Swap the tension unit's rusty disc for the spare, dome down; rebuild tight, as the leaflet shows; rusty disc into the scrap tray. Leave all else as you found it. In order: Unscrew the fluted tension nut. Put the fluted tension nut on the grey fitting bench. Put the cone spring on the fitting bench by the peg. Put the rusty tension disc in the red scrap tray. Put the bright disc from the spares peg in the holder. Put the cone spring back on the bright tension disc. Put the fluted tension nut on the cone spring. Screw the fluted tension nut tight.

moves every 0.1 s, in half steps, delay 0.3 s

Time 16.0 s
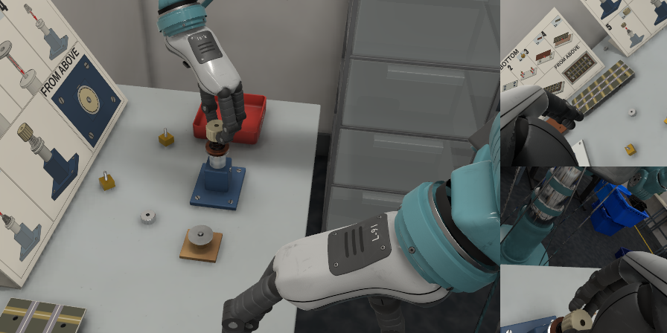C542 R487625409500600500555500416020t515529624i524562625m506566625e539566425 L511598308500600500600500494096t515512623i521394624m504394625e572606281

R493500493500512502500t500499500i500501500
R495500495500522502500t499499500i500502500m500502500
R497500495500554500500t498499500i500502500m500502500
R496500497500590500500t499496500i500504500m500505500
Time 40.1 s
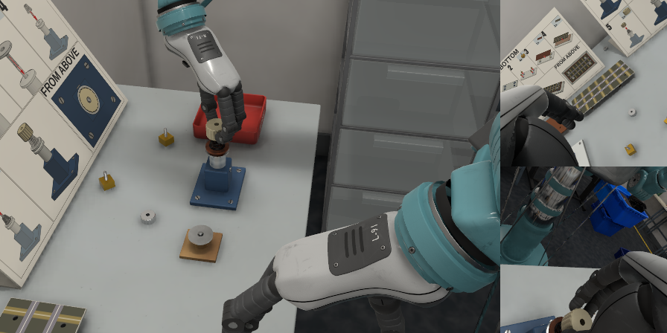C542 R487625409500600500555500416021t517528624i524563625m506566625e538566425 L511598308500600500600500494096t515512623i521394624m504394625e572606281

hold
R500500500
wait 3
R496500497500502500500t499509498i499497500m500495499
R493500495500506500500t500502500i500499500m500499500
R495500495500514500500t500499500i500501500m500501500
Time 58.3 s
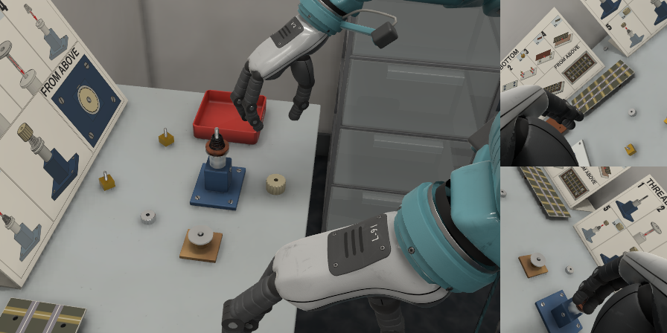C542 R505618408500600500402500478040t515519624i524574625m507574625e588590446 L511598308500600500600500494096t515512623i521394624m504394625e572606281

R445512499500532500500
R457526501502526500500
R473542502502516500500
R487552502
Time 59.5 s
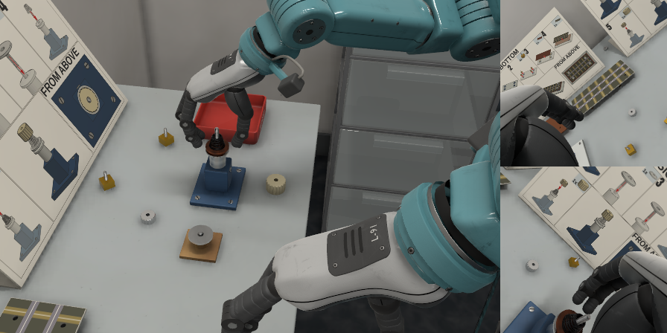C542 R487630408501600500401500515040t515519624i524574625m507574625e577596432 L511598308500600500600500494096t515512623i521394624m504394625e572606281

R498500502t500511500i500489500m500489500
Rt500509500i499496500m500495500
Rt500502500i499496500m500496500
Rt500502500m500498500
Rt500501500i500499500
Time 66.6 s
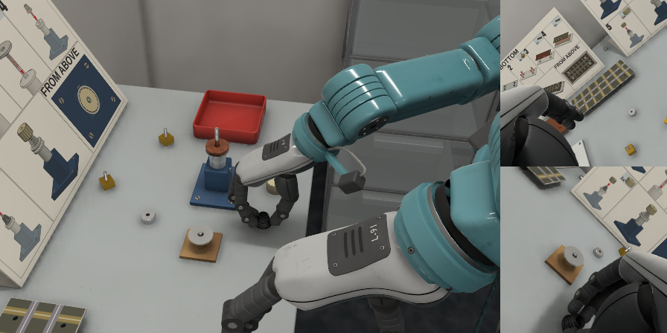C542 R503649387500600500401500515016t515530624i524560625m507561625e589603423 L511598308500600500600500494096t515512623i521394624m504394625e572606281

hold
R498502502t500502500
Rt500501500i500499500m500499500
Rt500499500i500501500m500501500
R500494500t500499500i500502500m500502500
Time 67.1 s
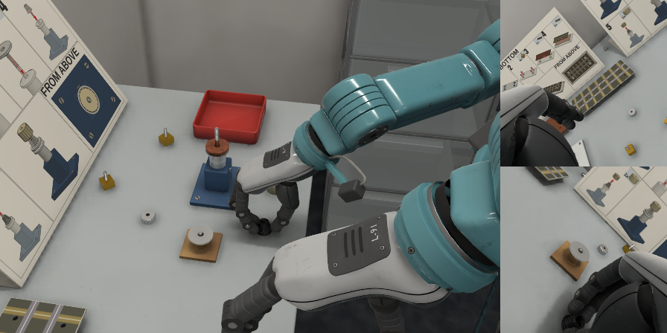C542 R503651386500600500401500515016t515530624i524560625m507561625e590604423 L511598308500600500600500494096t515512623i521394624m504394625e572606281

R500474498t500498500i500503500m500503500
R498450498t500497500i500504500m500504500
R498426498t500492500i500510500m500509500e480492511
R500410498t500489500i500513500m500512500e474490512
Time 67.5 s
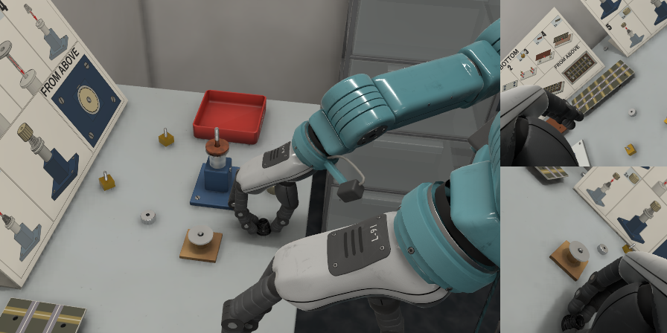C542 R503650387500600500401500515018t515529624i524561625m507562625e589604423 L511598308500600500600500494096t515512623i521394624m504394625e572606281

R500402502t500492500
R496404511
R480418533
R460438554
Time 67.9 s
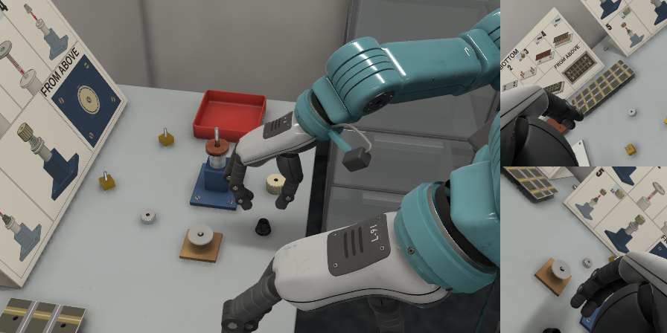C542 R503636386499600500401499515035t515522625i524571625m507571625e586602425 L511598308500600500600500494096t515512623i521394624m504394625e572606281

R448466568
R443490573
R448518568
R458540556
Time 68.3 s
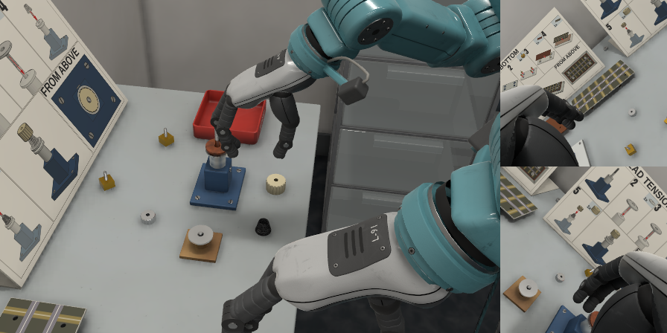C542 R499619393499600500401499515044t515518625i524576625m507576625e578599428 L511598308500600500600500494096t515512623i521394624m504394625e572606281

R478558535
R494564513
R500556502
R498538498
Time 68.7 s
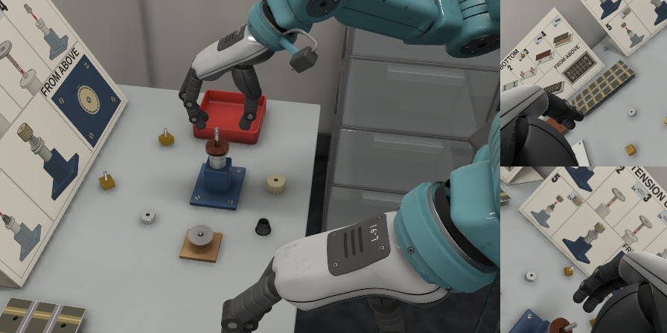C542 R488621407500600500401500515044t515518625i524576625m507576625e575595433 L511598308500600500600500494096t515512623i521394624m504394625e572606281

R498520498
hold
hold
hold
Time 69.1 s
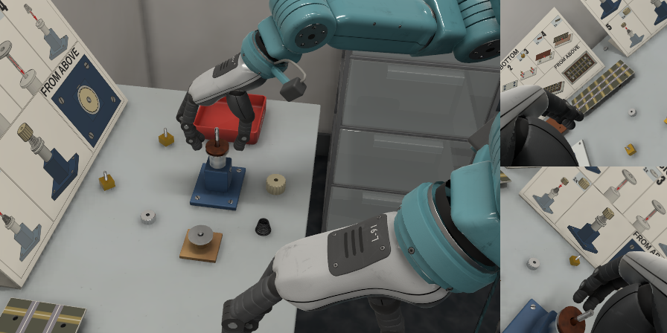C542 R487633408500600500401500514044t515518625i524576625m507576625e578597431 L511598308500600500600500494096t515512623i521394624m504394625e572606281

R500498500t500507500i500495500m500495500
R500496500
Rt500506500i500495500m500495500
Rt500505500i500495500m500495500
Rt500505500i500495500m500495500
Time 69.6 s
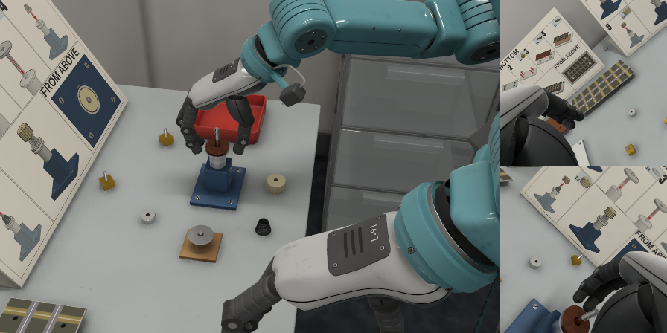C542 R487633408500600500401500515038t515521625i524573625m507574625e578597431 L511598308500600500600500494096t515512623i521394624m504394625e572606281

Rt500499500i500495500m500499500
Rt500504499i499499500m500498499
Rt501505499
R500500500t501507498i499499499m500497499
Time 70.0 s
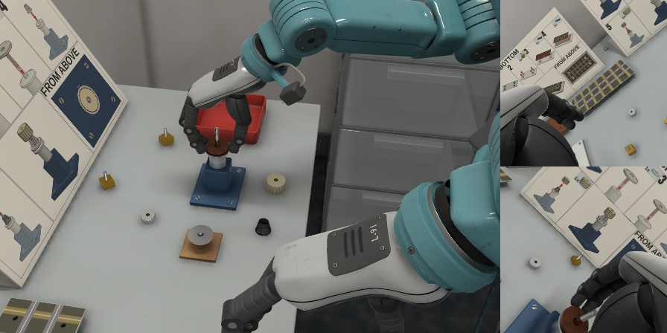C542 R487633408500600500401500515030t515525625i524569626m507569626e578597431 L511598308500600500600500494096t515512623i521394624m504394625e572606281

Rt501506499i500497499
Rt500505499
hold
R500498500
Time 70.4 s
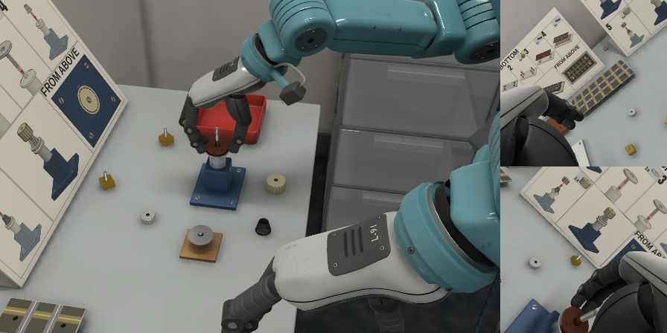C542 R487633408500600500401500515029t515525625i524569626m507569625e578597431 L511598308500600500600500494096t515512623i521394624m504394625e572606281

R500492500
R500484500
R500472500
R500464500
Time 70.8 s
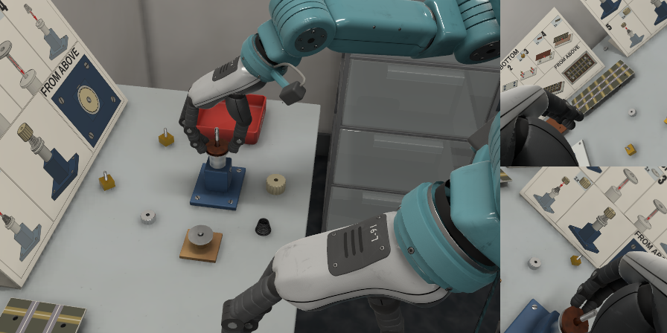C542 R487633408500600500401500515029t515525624i524568625m507569625e578597431 L511598308500600500600500494096t515512623i521394624m504394625e572606281

R500458500
R501454504
R500448522
R502448545
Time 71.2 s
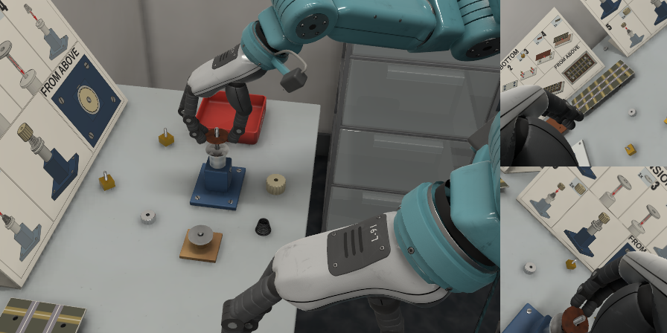C542 R487626408499600500401499515029t515525624i524568625m507569625e576595433 L511598308500600500600500494096t515512623i521394624m504394625e572606281

R506464574
R508486595
R510500605
R510508605
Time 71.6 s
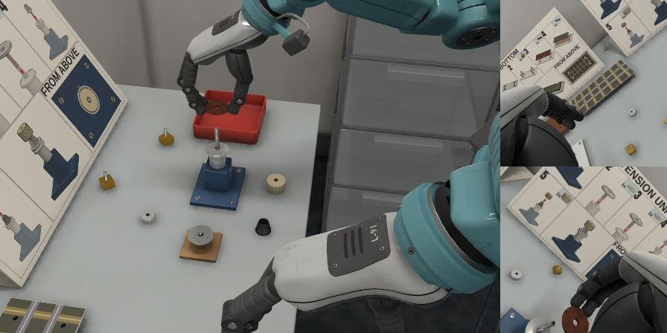C542 R487616415499600500401499515029t515525624i524568625m507569625e576591439 L511598308500600500600500494096t515512623i521394624m504394625e572606281

R507516599
R503528590
R502552569
R500570545500502500500
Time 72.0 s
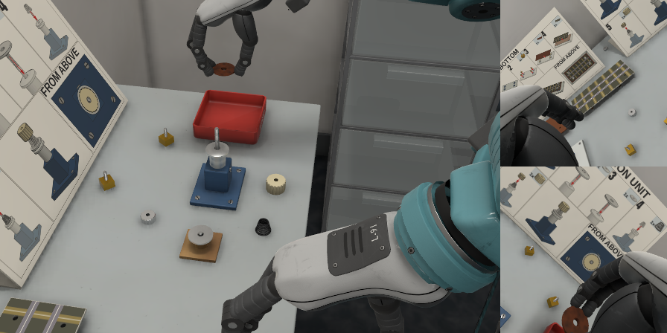C542 R489616434500600500401500514029t515525624i524568625m507569625e581587446 L511598308500600500600500494096t515512623i521394624m504394625e572606281

R501578520
R499574504
R500556498
R500538498
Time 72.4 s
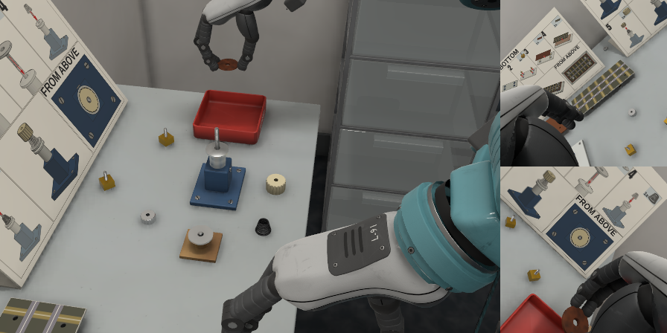C542 R489626449500600499401500515029t515525624i524568625m507569625e585586449 L511598308500600500600500494096t515512623i521394624m504394625e572606281

R500518500
hold
hold
R503516496
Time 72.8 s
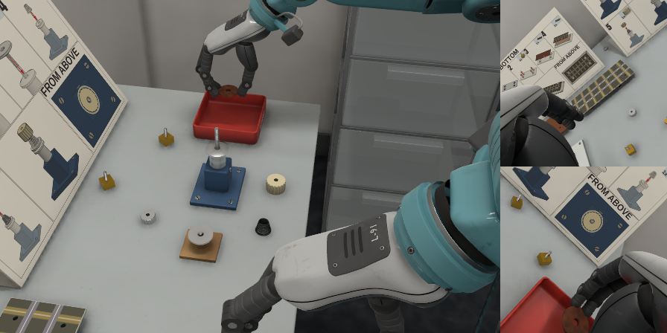C542 R489638450500600500401500515029t515525624i524568625m507569625e585589446 L511598308500600500600500494096t515512623i521394624m504394625e572606281

R503532494
R503540494
R502540500
R502534502
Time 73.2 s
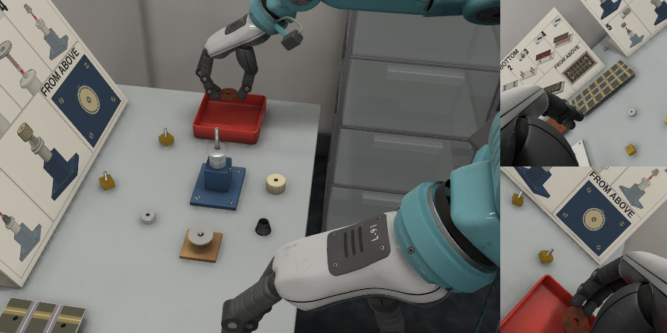C542 R489640450500600500401500515029t515525624i524568625m507569625e586590445 L511598308500600500600500494096t515512623i521394624m504394625e572606281

R500524500
R498512500
hold
R500500500
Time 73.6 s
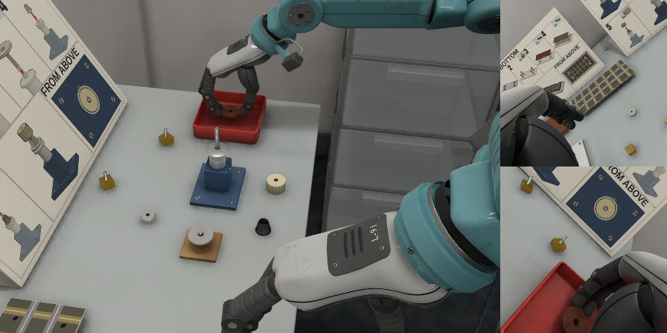C542 R490648449500600500401500515029t515525624i524568625m507569625e585592443 L511598308500600500600500494096t515512623i521394624m504394625e572606281

hold
R500500500t500504500i500498500
Rt500501500i500499500m500499500
R498502500t500499500i500501500m500501500
Ri500502500m500502500
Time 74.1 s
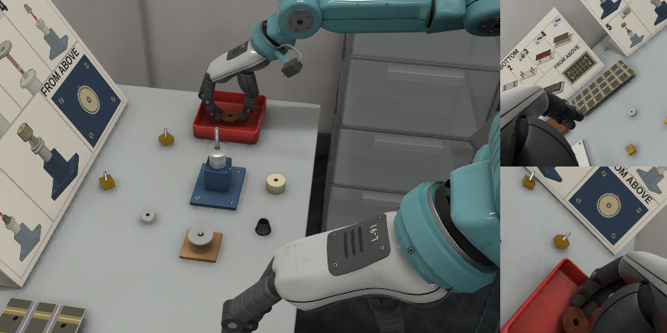C542 R490650449500600500401500515029t515525624i524568625m507569625e585592442 L511598308500600500600500494096t515512623i521394624m504394625e572606281

R500494498t500498500i500502500m500502500
R500468498t500498500i500503500m500503500
R500438498m500502500
R498412498
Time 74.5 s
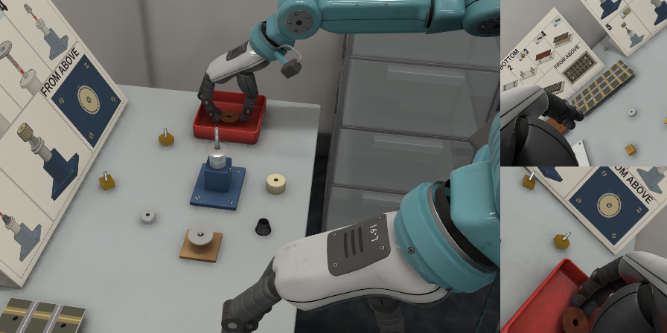C542 R490650449500600500401500515031t515524625i524569626m507570626e585592442 L511598308500600500600500494096t515512623i521394624m504394625e572606281

R497398495
R495398479
R495408457
R492430430
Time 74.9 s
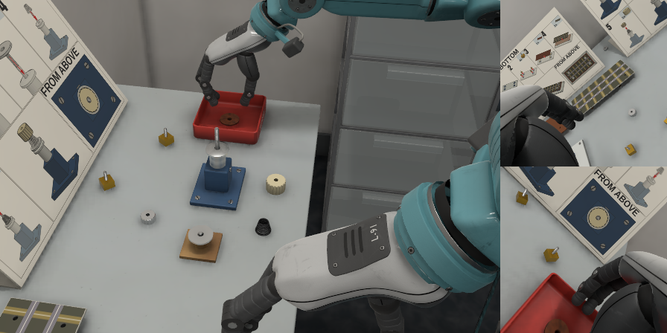C542 R489635449499600500401499515036t515522625i524572626m507573626e586588447 L511598308500600500600500494096t515512623i521394624m504394625e572606281

R487454409
R486478394
R487492388
R487498388
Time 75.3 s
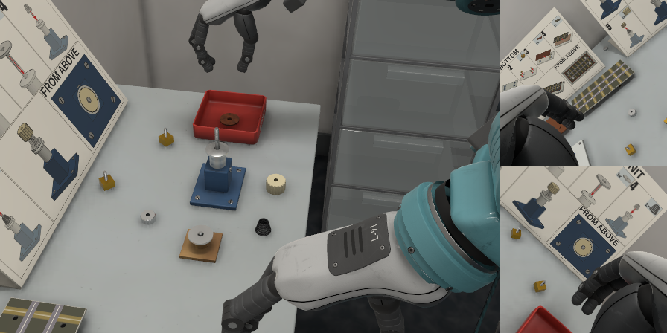C542 R488619440499600500401499515036t515522625i524572626m507573626e582587447 L511598308500600500600500494096t515512623i521394624m504394625e572606281

R489500388
R489500388
R489500388
R486510392e463510441
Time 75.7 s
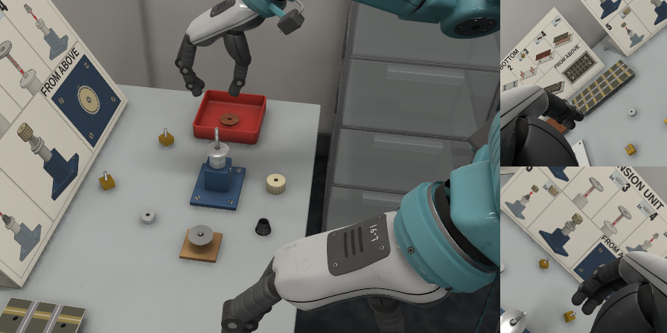C542 R486616417500600500401500515036t515522625i524572626m507573626e574592437 L511598308500600500600500494096t515512623i521394624m504394625e572606281

R485524400
R488544419
R490564439
R494578464
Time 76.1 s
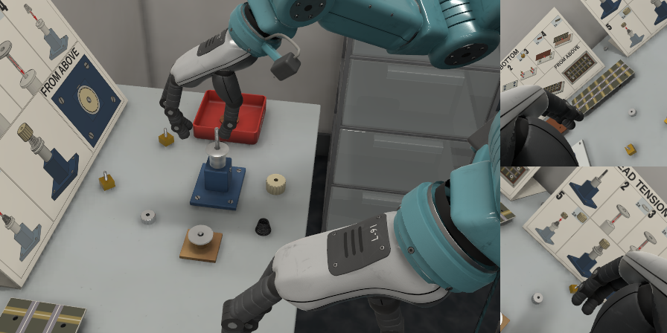C542 R483617393500600500401500515036t515522625i524572626m507573626e566595424 L511598308500600500600500494096t515512623i521394624m504394625e572606281

R498582486
R502566498
R504544501
R502520500
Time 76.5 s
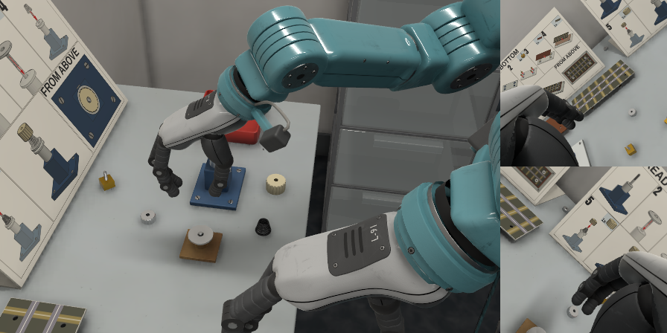C542 R481629379500600500401500515036t515522625i524572626m507573626e565598414 L511598308500600500600500494096t515512623i521394624m504394625e572606281

hold
R500500500
hold
R500504500t500498500i499501500m499501500
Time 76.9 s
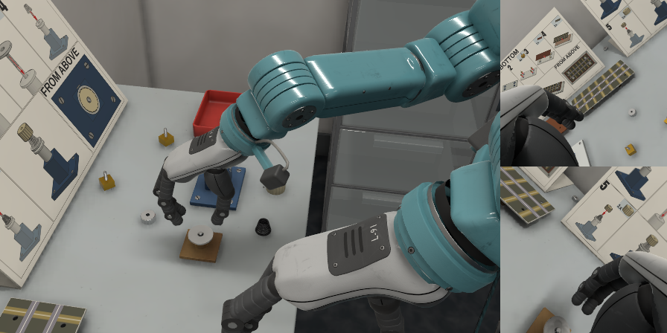C542 R481639379500600500401500515036t515522625i524572626m507573626e568600413 L511598308500600500600500494096t515512623i521394624m504394625e572606281

R500518498t500495500i499504500m499504500
R501534496
R503536496
R505528497
R502514498
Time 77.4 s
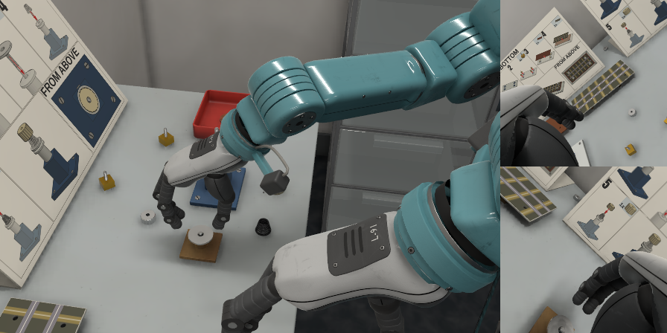C542 R481643379500600500401500515043t515518625i523575626m506576626e569600412 L511598308500600500600500494096t515512623i521394624m504394625e572606281

hold
hold
R500500500t500505500i500497500m500497500
R502500500t500507500i500495500m500494500
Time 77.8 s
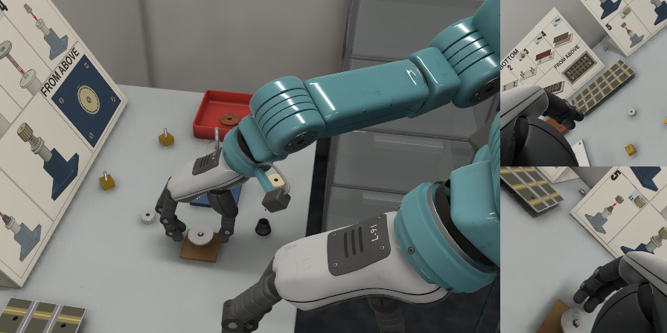C542 R482647378500600500401500515045t515517625i523576626m506577626e569601412 L511598308500600500600500494096t515512623i521394624m504394625e572606281

Rt500507500i500495500
Rt500506500i500495500m500494500
Rt500505500i500494500m500494500
Rt500502500i500494500m500494500
Rt500502499i500499499m500498499
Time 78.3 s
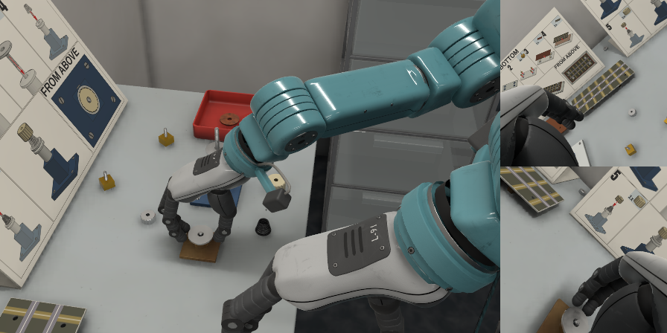C542 R482647378500600500401500515031t515525625i523571626m506570626e570601412 L511598308500600500600500494096t515512623i521394624m504394625e572606281

Rt501507498i500499499m500498498
hold
Ri500498500
hold
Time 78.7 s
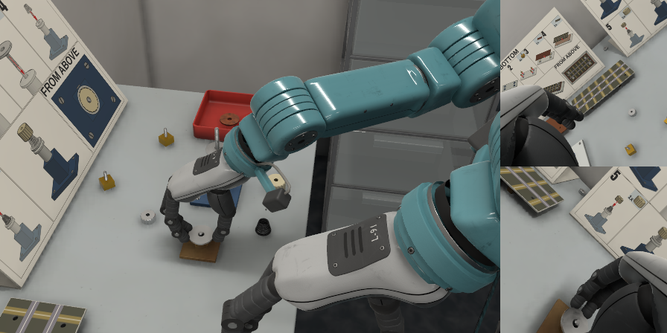C542 R482647378500600500401500515029t515524625i524568625m506568626e570601412 L511598308500600500600500494096t515512623i521394624m504394625e572606281

hold
R500498498
R500496498t500505499
R500490500
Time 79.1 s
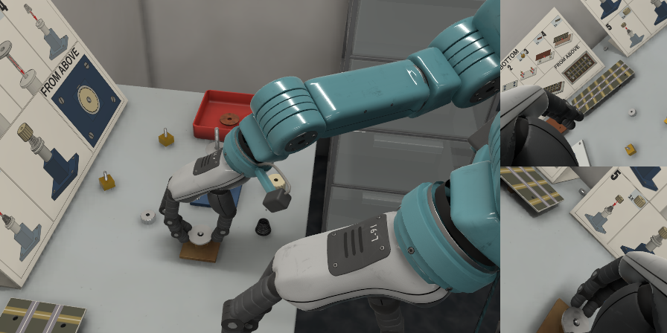C542 R482647378500600500401500515029t515526624i524569626m506569625e570601412 L511598308500600500600500494096t515512623i521394624m504394625e572606281

R500484500
R500478500
R500470500
R500452500
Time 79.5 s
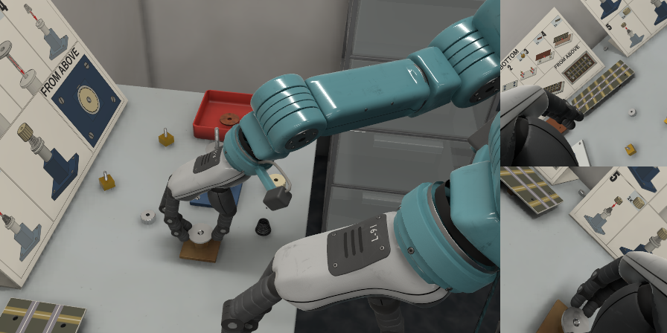C542 R482646378500600500401500515029t515526624i524569626m506569625e570601412 L511598308500600500600500494096t515512623i521394624m504394625e572606281

R500432502
R499412508e475482516
R499404518
R506414546
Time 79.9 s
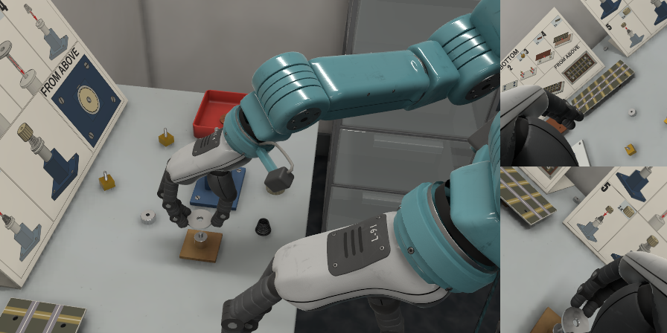C542 R482635378499600500401499515029t515526624i524569626m506569625e568600413 L511598308500600500600500494096t515512623i521394624m504394625e572606281

R516436574500498498500
R517466592
R512492597
R509512587
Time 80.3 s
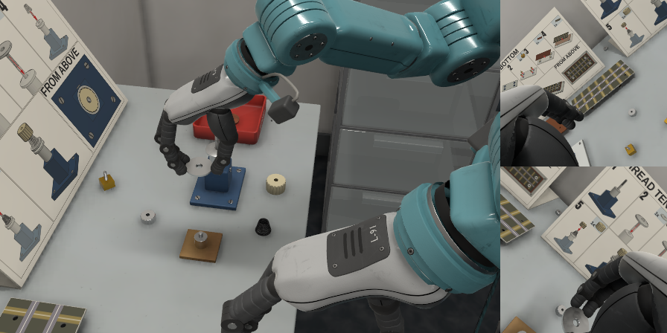C542 R484617388500600500401500515028t515526624i524569626m506569625e565596421 L511598308500600500600500494096t515512623i521394624m504394625e572606281

R510524571
R507530542
R504528515
R500518502
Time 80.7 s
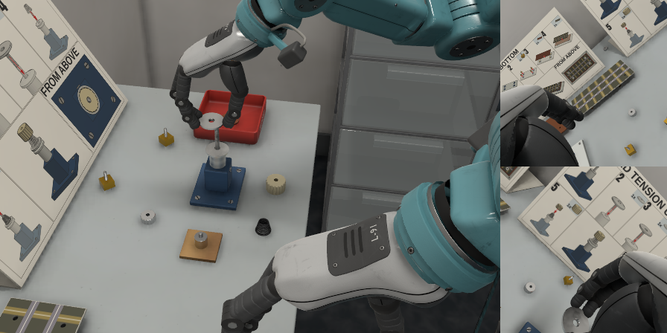C542 R486619406500600500401500514028t515526624i524569626m506569625e572594432 L511598308500600500600500494096t515512623i521394624m504394625e572606281

hold
hold
hold
R502502498
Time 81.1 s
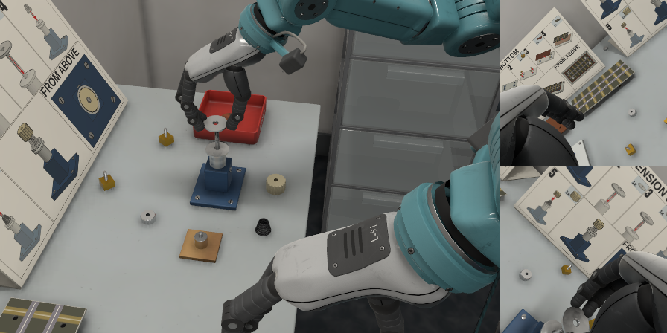C542 R486622408500600500401500514028t515526624i524569626m506569625e575595433 L511598308500600500600500494096t515512623i521394624m504394625e572606281

R504504499
R502506500
R502508500
hold
hold
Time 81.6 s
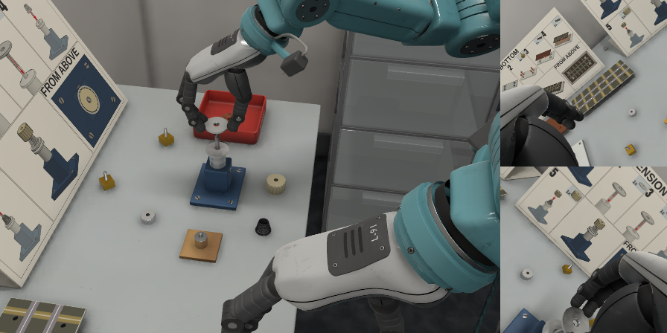C542 R487623408500600500401500514028t515526624i524569626m506569625e575595432 L511598308500600500600500494096t515512623i521394624m504394625e572606281

hold
R498510500
R498522500
R500528500
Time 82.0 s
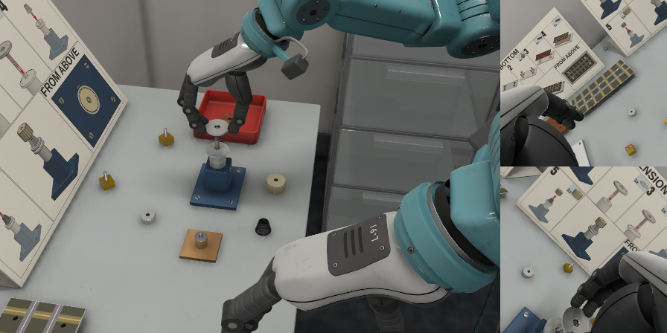C542 R487624408500600500401500514028t515526624i524569626m506569625e575595432 L511598308500600500600500494096t515512623i521394624m504394625e572606281

R502530500
R500528502
R500524502
R500514502
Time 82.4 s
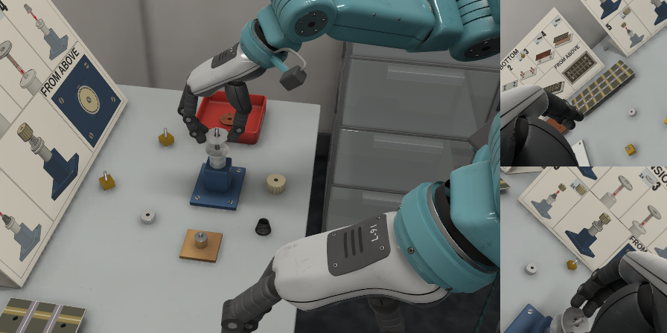C542 R487628408500600500401500514028t515526624i524569626m506569625e576596432 L511598308500600500600500494096t515512623i521394624m504394625e572606281

hold
R500500500
hold
Rt500503500m500498500
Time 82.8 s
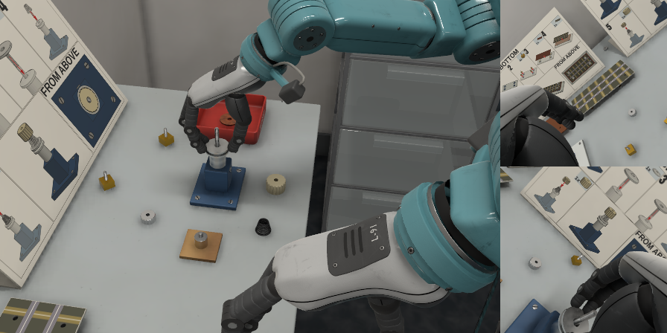C542 R487633408500600500401500514028t515526624i524569626m506569625e578597431 L511598308500600500600500494096t515512623i521394624m504394625e572606281

R500502500t500501500i500499500m500499500
Rt500499500i500501500m500501500
Ri500502500
R502496500t500498500i500503500m500502500
R500472498t500498500i500503500m500503500
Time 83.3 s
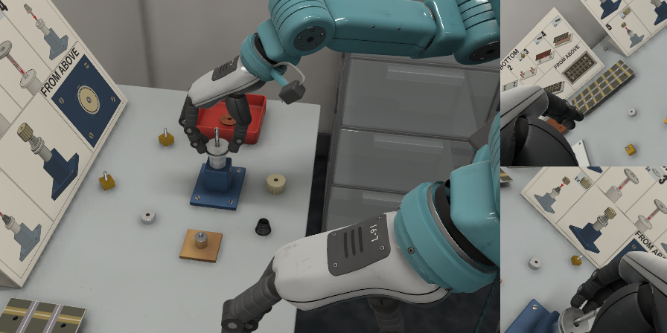C542 R487633408500600500401500514030t515525625i524569626m506569625e578597431 L511598308500600500600500494096t515512623i521394624m504394625e572606281

R501444494t500497500i500503500m500503500
R511428484t500497500
R524428468
R542454446e497504491
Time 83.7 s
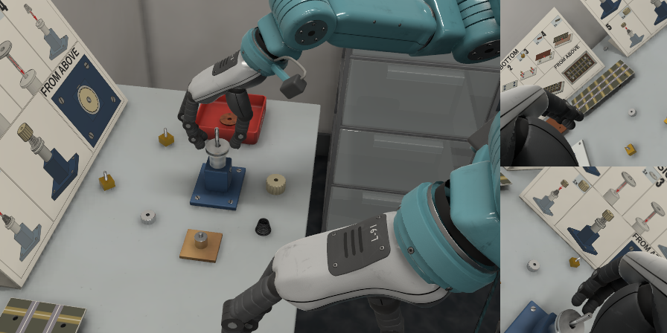C542 R487629408500600500401500514035t515523625i524572626m506572625e577597431 L511598308500600500600500494096t515512623i521394624m504394625e572606281

R555488426
R558522423
R550542431
R534562457
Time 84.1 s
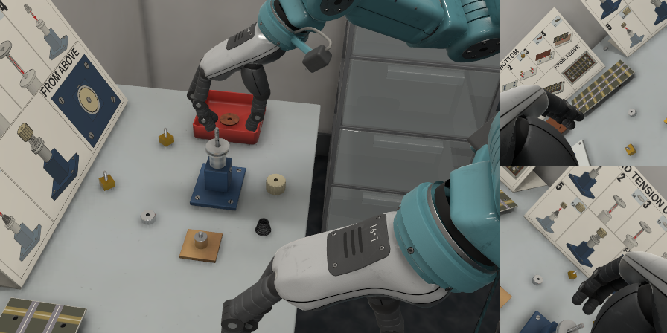C542 R494617399500600500401500514038t515521625i524573626m506574625e575596431 L511598308500600500600500494096t515512623i521394624m504394625e572606281

R516574480500500500500
R505580495
R502576498
R500558502
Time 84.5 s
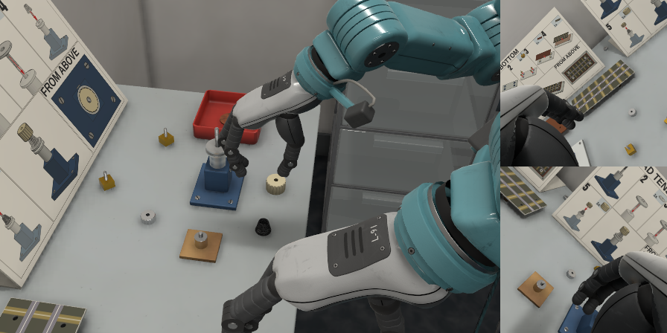C542 R503627387500600500401500515038t515520625i524573626m506574625e582601425 L511598308500600500600500494096t515512623i521394624m504394625e572606281

R500540502
R500520502
hold
hold
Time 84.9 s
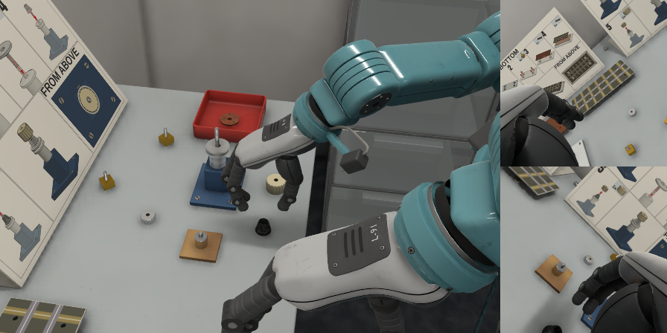C542 R503642387500600500401500515038t515520625i524573626m506574625e588603424 L511598308500600500600500494096t515512623i521394624m504394625e572606281

R500500500
R500504500
R500520498
R500536498e504502499
R502540498e504502499
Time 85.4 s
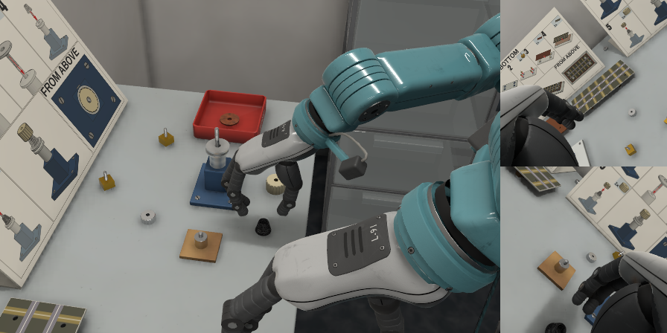C542 R503643387500600500401500515038t515520625i524573626m506574625e588603424 L511598308500600500600500494096t515512623i521394624m504394625e572606281

R504532499e506502499
R502518498
hold
hold
